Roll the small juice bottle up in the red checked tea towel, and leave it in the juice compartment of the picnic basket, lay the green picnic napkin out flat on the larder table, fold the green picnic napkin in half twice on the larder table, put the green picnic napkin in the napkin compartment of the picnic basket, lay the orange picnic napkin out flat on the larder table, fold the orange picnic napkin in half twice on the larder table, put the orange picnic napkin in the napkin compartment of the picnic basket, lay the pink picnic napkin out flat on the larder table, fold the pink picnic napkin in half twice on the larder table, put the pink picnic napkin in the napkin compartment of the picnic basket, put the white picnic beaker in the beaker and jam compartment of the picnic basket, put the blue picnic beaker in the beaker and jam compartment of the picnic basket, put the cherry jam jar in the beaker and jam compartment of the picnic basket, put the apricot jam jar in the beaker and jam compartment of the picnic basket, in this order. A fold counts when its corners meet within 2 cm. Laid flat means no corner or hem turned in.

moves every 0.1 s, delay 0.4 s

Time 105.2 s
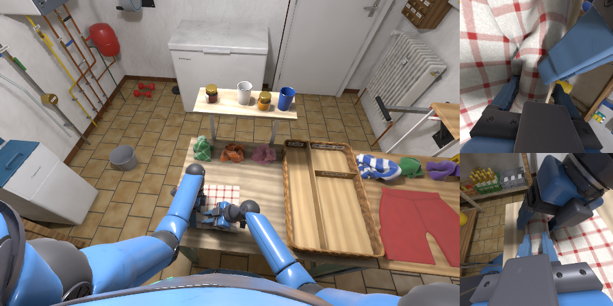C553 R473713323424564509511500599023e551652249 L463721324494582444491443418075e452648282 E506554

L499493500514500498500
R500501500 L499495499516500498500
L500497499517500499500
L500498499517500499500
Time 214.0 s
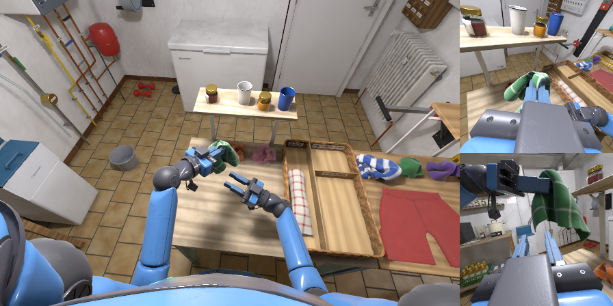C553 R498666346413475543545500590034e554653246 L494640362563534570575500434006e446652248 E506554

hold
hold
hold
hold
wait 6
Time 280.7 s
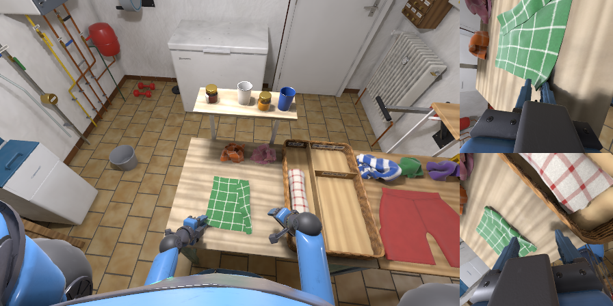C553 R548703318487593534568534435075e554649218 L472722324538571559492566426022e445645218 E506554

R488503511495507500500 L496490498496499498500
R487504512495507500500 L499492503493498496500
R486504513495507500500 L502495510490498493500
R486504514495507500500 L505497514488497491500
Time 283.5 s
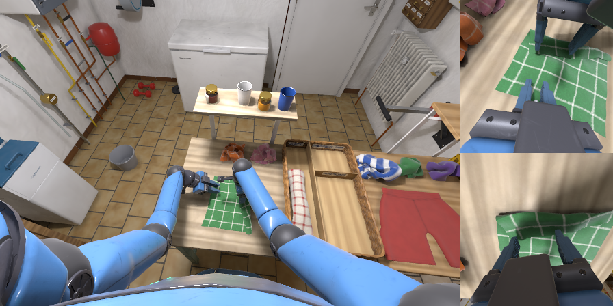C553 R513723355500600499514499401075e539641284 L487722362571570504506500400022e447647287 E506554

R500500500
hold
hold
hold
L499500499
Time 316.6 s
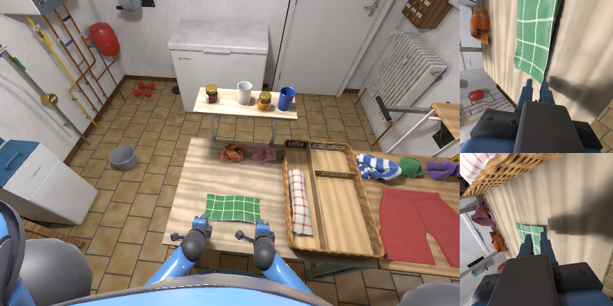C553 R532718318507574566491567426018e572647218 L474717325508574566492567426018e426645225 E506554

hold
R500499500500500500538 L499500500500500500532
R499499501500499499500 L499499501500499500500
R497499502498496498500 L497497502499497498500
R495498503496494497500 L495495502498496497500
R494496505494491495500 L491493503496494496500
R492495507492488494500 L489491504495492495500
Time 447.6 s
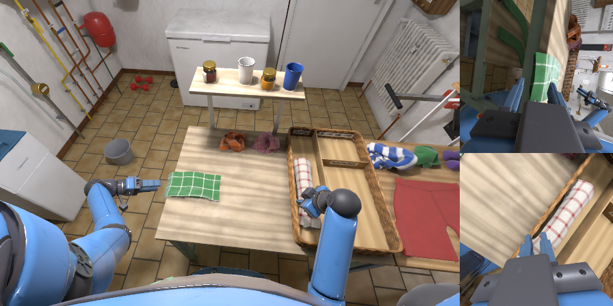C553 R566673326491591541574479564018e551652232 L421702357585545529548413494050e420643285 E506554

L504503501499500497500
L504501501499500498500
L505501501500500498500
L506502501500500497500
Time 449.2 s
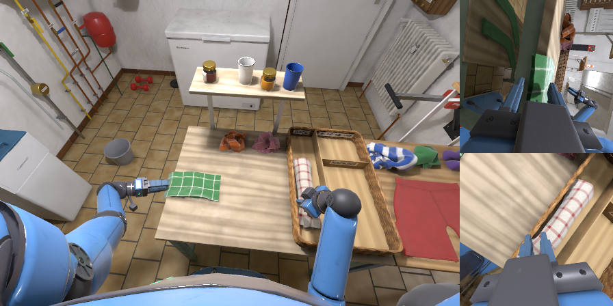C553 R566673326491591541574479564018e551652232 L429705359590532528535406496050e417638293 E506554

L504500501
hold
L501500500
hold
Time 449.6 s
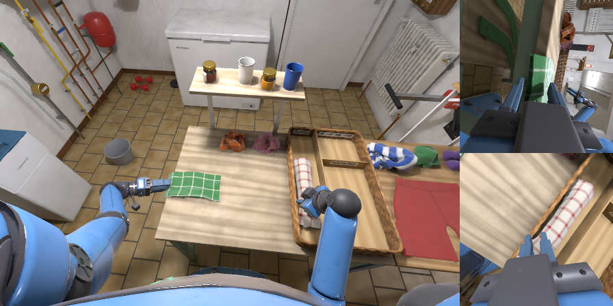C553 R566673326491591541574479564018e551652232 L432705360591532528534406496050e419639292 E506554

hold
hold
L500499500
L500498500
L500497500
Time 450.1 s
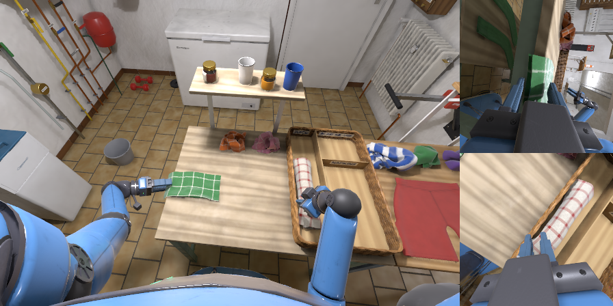C553 R566673326491591541574479564018e551652232 L433705360591532528534406496050e419640292 E506554

L499495500
L499494500
L499494500
L500495499
L500495499
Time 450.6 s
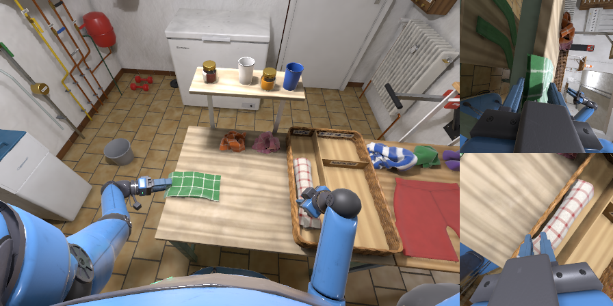C553 R566673326491591541574479564018e551652232 L433704360591532528534406496050e420640291 E506554

L500494500
L500494500
L500495500
L500495500
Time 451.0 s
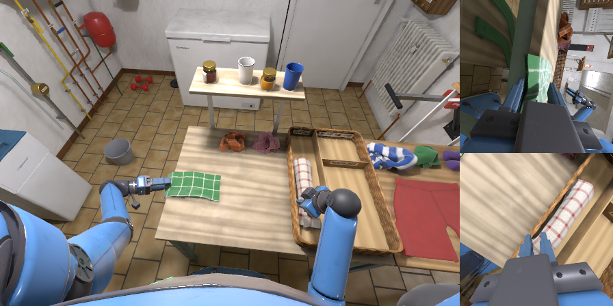C553 R566673326491591541574479564018e551652232 L433702360591532528534406496050e421641290 E506554

hold
L500498500
hold
hold
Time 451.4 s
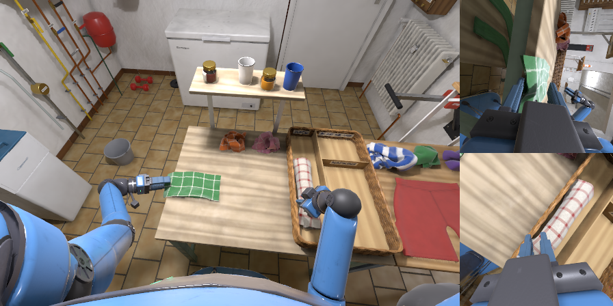C553 R566673326491591541574479564018e551652232 L433700360591532528534406496050e422642288 E506554

hold
L500500500500500500493
hold
L500501500
L500502501500500500504
L500502501500500500504
L500502500499500500493
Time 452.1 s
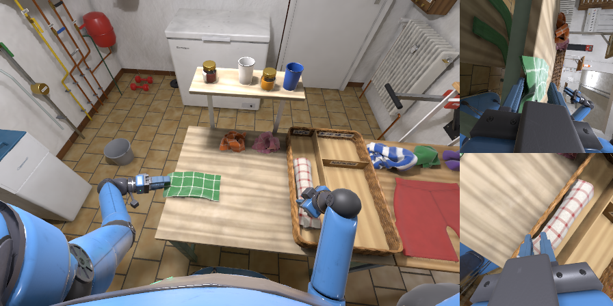C553 R566673326491591541574479564018e551652232 L433699360591532528534406496050e422643288 E506554

L499502499
L499502499
L500502500500500500504
L500501500500500500493
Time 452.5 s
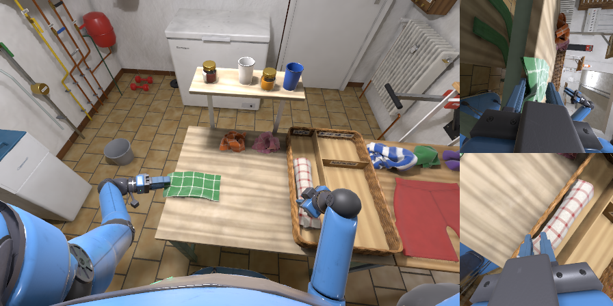C553 R566673326491591541574479564018e551652232 L433700361591532528534406496043e422642288 E506554

hold
hold
L500500500500500500504
L500500500500500500504
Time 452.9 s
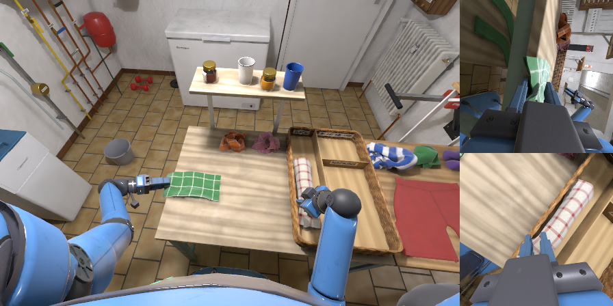C553 R566673326491591541574479564018e551652232 L432701360591532528534406497036e421642289 E506554

L500500500500500500493
L500499500500501500493
hold
L500500500500500500493
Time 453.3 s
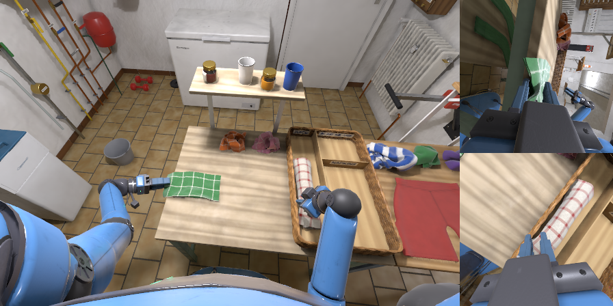C553 R566673326491591541574479564018e551652232 L432701360591532528534406497029e421642289 E506554

L500500499500500500493
L500500499
hold
L500500500500500500493
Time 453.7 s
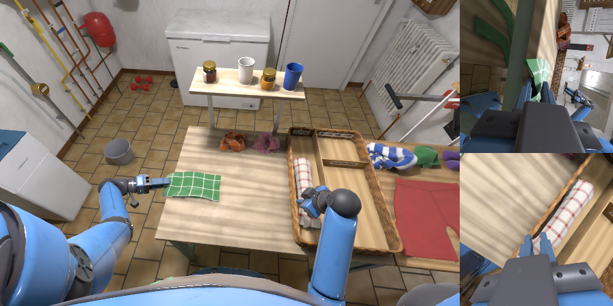C553 R566673326491591541574479564018e551652232 L432701361591532527534406496025e421641290 E506554

hold
L500500500500500500495
hold
L500499500500500500497
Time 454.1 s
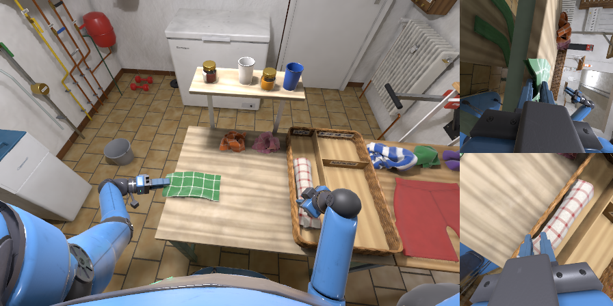C553 R566673326491591541574479564018e551652232 L432701360591532527534406496018e421641290 E506554

hold
hold
hold
hold
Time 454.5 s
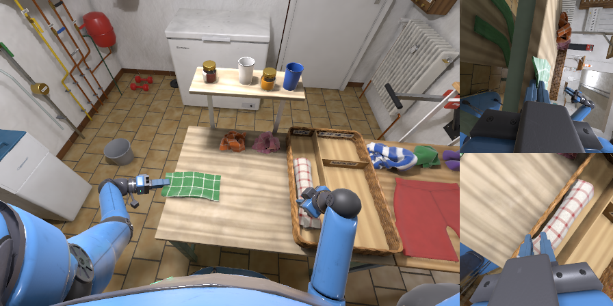C553 R566673326491591541574479564018e551652232 L432701360591532527534406496006e421641290 E506554

L500499500501500501504
L501498500
L502495500500500503500
L503491499500499506500
L504486498501499509500
L505483498502500510500
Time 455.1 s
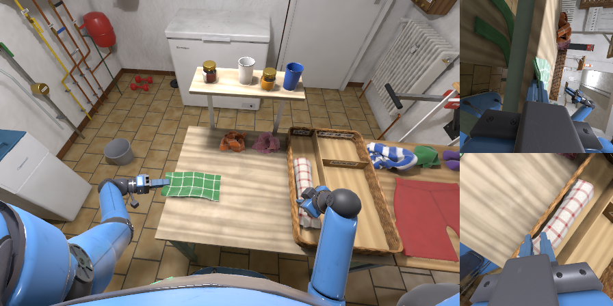C553 R566673326491591541574479564018e551652232 L432701360591532527535406496003e421642289 E506554

L506482499502500512500
L508483499501500513500
L510484499501500514500
L512485500502500514500
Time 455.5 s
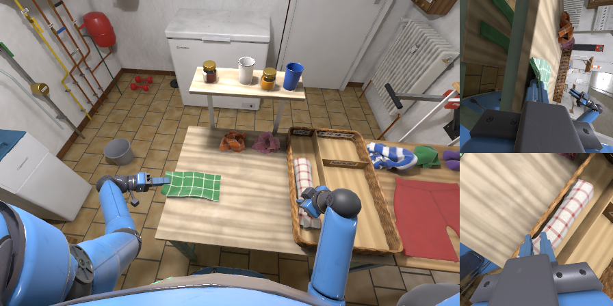C553 R566673326491591541574479564018e551652232 L434695360585544528547412495003e429647281 E506554

L512487499502500514500
L511488498502501515500
L511489499502501514500
L511490500501500513500
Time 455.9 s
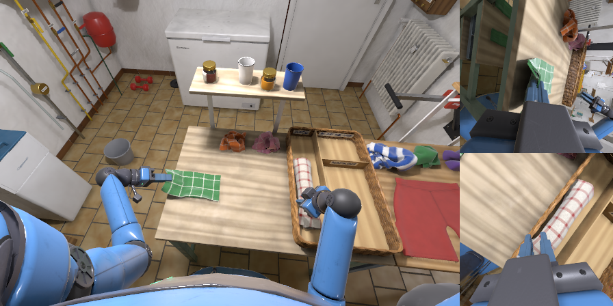C553 R566673326491591541574479564018e551652232 L438688359574560530565424493003e436650273 E506554

L512491500501500514500
L514493499502500515500
L515495499502500515500
L514496499501500515500
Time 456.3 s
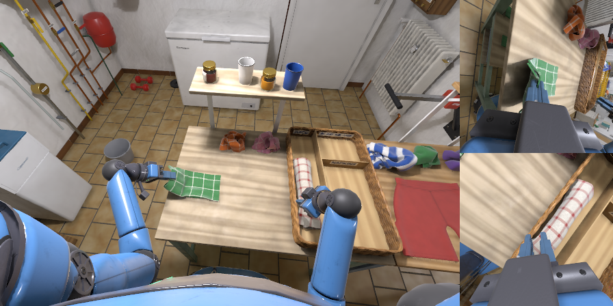C553 R566673326491591541574479564018e551652232 L443683359561573531578438491003e440651270 E506554

L514496500502500515500
L514496500502500515500
L514496498501500515500
L514496498501500515500
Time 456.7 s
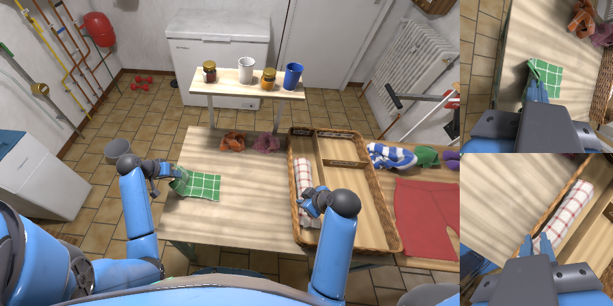C553 R566673326491591541574479564018e551652232 L449681359543584533590458490003e444652265 E506554

L514497498502500514500
L513499498502500514500
L513502499501500514500
L513503499501500514500
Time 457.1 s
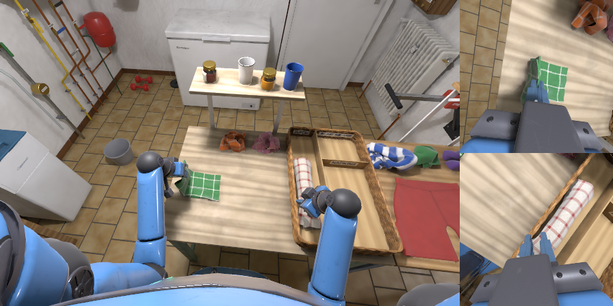C553 R566673326491591541574479564018e551652232 L455679358522591535598481489003e447652262 E506554

L514504499501501515500
L514505499502501516500
L514504499502500515500
L514504499501500515500
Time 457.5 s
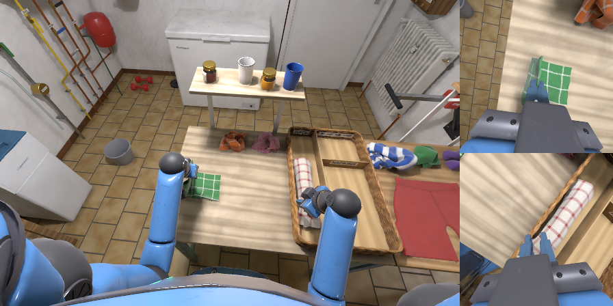C553 R566673326491591541574479564018e551652232 L461679358501593538599503489003e448652261 E506554

L513504499501500514500
L513505499502500514500
L513507499502500514500
L513508499501500514500
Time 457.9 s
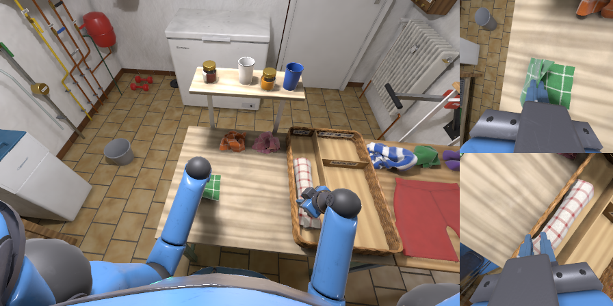C553 R566673326491591541574479564018e551652232 L468681357477589540595530489003e451652263 E506554

L513509499501500514500
L513510499502500515500
L512512499502500514500
L511515499501500513500
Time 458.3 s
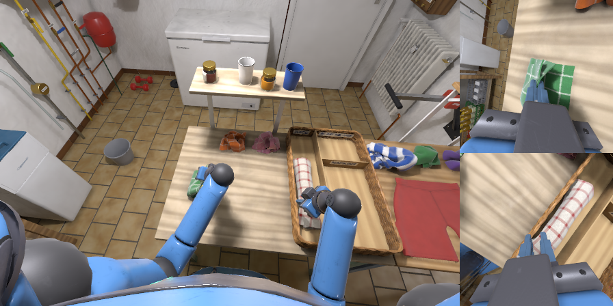C553 R566673326491591541574479564018e551652232 L473683357461581543588547490003e454652265 E506554

L510516499501500511500
L508515499501500509500
L506514499500500507500
L505511500500500505500
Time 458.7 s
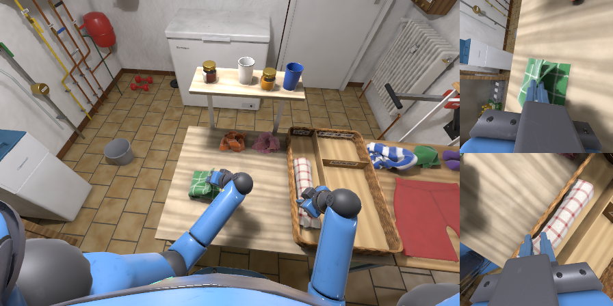C553 R566673326491591541574479564018e551652232 L479689356444570544575566492003e459651269 E506554

L504506500
L502503500
L500501499500501500500
L500500499
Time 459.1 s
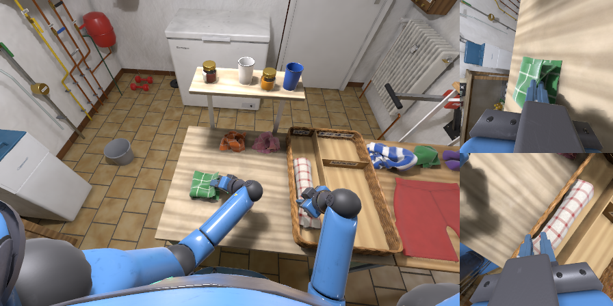C553 R566673326491591541574479564018e551652232 L482695356435561545565576493003e464649272 E506554

L500500500500500501500
hold
hold
L500499500500500499500
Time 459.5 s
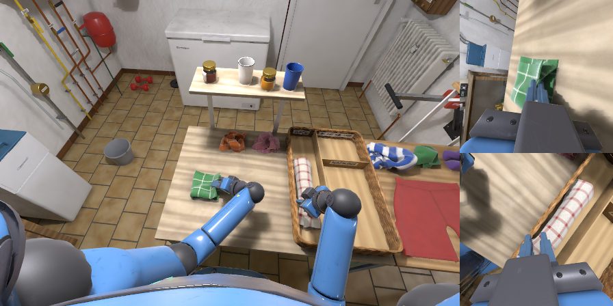C553 R566673326491591541574479564018e551652232 L483696356434560546564576493003e466649273 E506554

L499498500
L497496499500500497500
L494493499499500494500
L492489501499500490500
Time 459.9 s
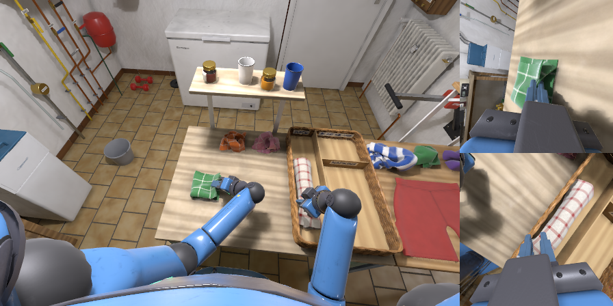C553 R566673326491591541574479564018e551652232 L483696356434560546564577493003e466649273 E506554

L490486501499499488500
L488484501499499487500
L487485501499500486500
L486486501499500486500
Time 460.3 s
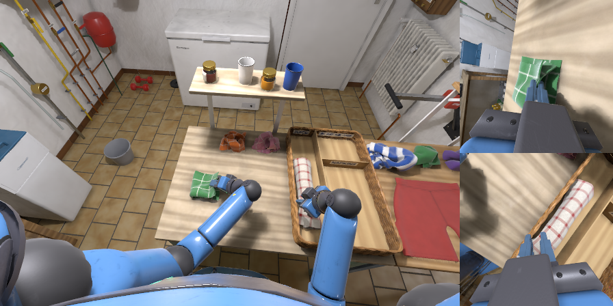C553 R566673326491591541574479564018e551652232 L481694356439565545569572492003e463650272 E506554

L484488502498500485500
L482490502498500485500
L482491502499500485500
L481492502499500485500
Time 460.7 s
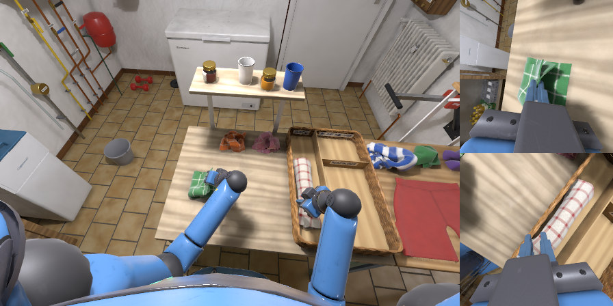C553 R566673326491591541574479564018e551652232 L476687356453577543583555491003e457651267 E506554

L481492502499500485500
L481492501499500485500
L482492501498500486500
L482493502498500486500
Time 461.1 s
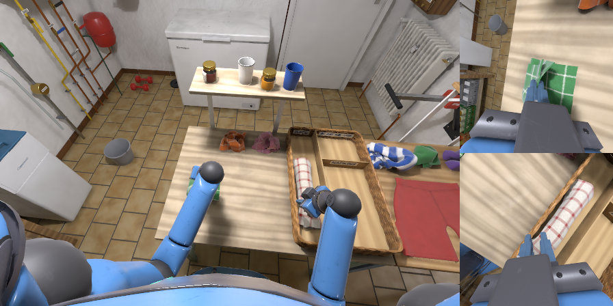C553 R566673326491591541574479564018e551652232 L468683357473587541594534489003e452652263 E506554

L481495502499500487500
L481498501499499488500
L481500501499499489500
L480501501499500490500
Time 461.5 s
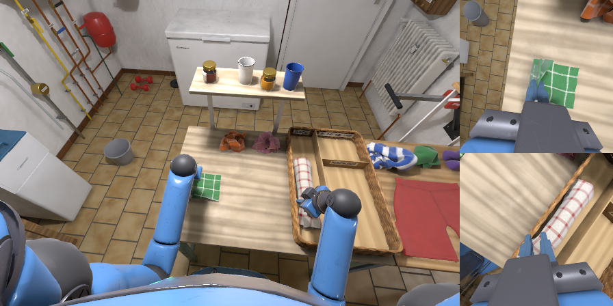C553 R566673326491591541574479564018e551652232 L458679358497592538599508489003e448652262 E506554

L479502501499500490500
L479502502499500489500
L479502502499500489500
L478502501499500489500
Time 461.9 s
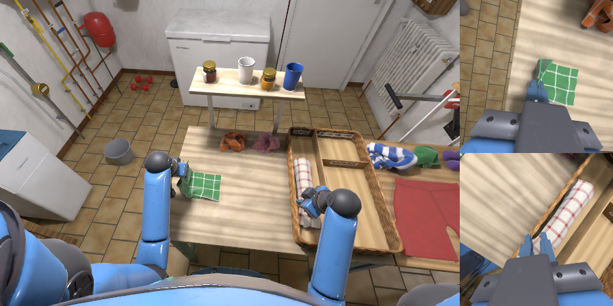C553 R566673326491591541574479564018e551652232 L450679359513592537599491489003e447652262 E506554

L478501501498500490500
L478502502498500491500
L478504502499500492500
L478504503500500493500
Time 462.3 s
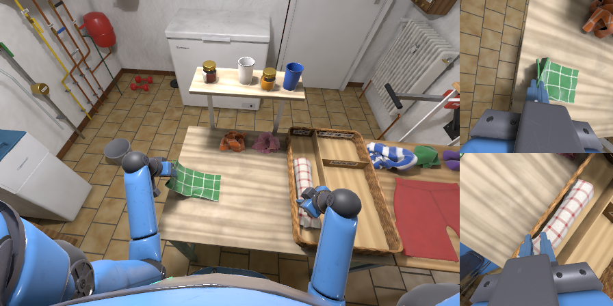C553 R566673326491591541574479564018e551652232 L441680360526590535596476489003e445652264 E506554

L478504503499500493500
L478504502499500493500
L477504502499500494500
L478503502499500494500
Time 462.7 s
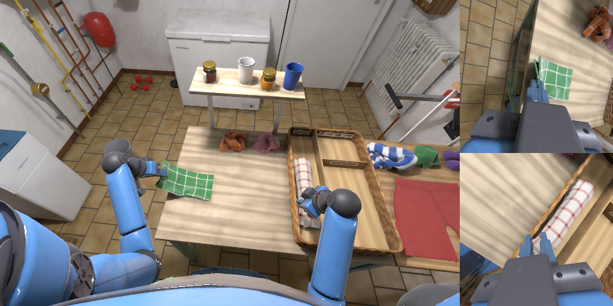C553 R566673326491591541574479564018e551652232 L430682361540585534592461489003e440651271 E506554

L480503502499500495500
L484503502500499496500
L488503502500499497500
L492501501500500498500
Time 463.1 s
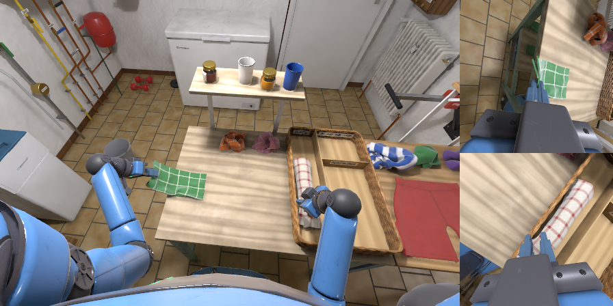C553 R566673326491591541574479564018e551652232 L421683362548582532588453490003e435650275 E506554

L496500500
hold
hold
L499500500
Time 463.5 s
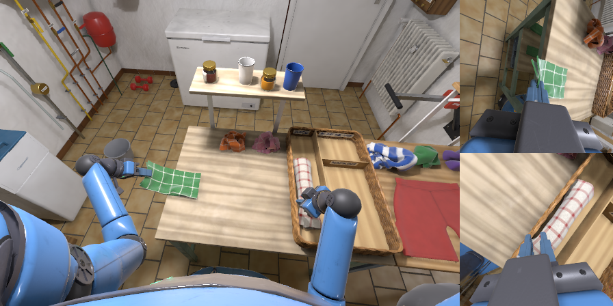C553 R566673326491591541574479564018e551652232 L415685363553579532584447491003e430648279 E506554

L497500501
L496498501
L496496500500500502500
L503494500500500505500
L511492499501500507500
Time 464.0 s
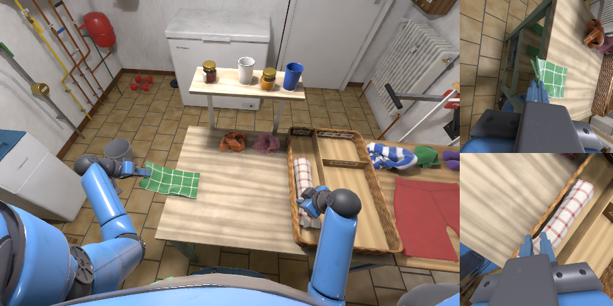C553 R566673326491591541574479564018e551652232 L414685363553579532584447491003e430647279 E506554

L516489499501500509500
L517489499501500510500
L516492499501500511500
L515496499501500511500
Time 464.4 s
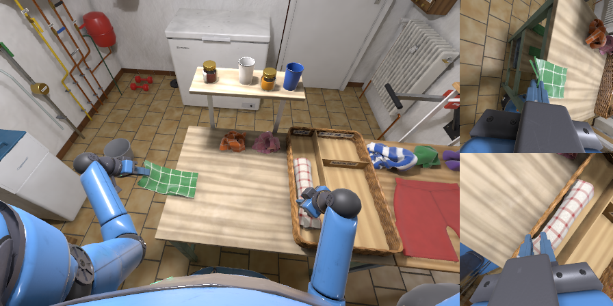C553 R566673326491591541574479564018e551652232 L414683363549581532587452490003e430647279 E506554

L514497499501500512500
L513497498502500512500
L514497498502500513500
L515497498501500514500
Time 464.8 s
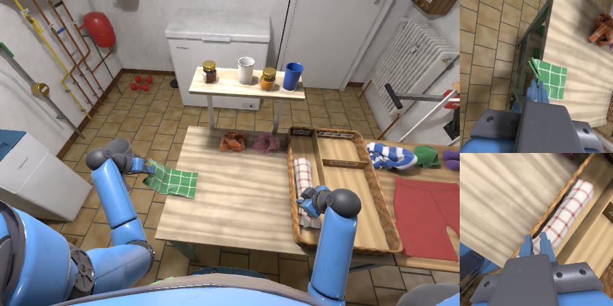C553 R566673326491591541574479564018e551652232 L421679363535587534594467490003e436650275 E506554

L515499498501500514500
L515502499501500513500
L514503499502501513500
L514504498502500514500
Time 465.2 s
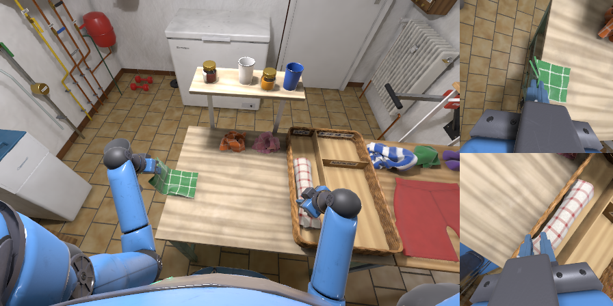C553 R566673326491591541574479564018e551652232 L428678362517592536598486489003e442651270 E506554

L513504499502500513500
L513504499501500513500
L513504499501500513500
L514504499501500513500
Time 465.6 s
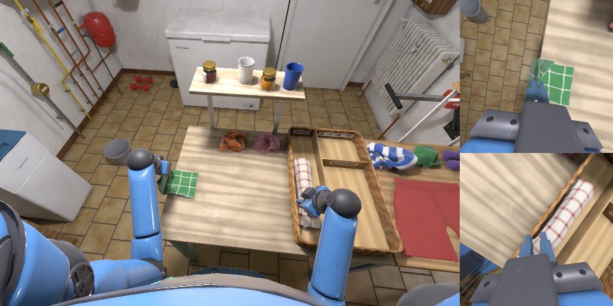C553 R566673326491591541574479564018e551652232 L434678361497592538599507489003e446652265 E506554

L514504499501500514500
L514504499502500514500
L513506499502500513500
L511509499501500513500
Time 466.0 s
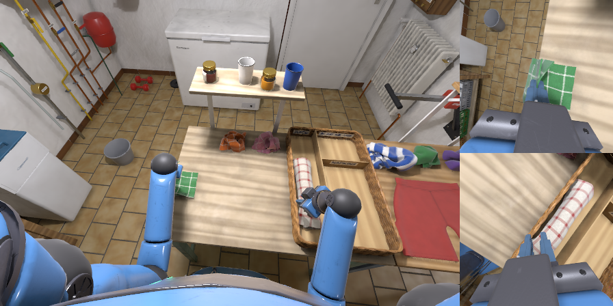C553 R566673326491591541574479564018e551652232 L440680361479589540595528489003e448652261 E506554

L510511499501500513500
L511512499501500513500
L512512500501500513500
L512512500501501512500
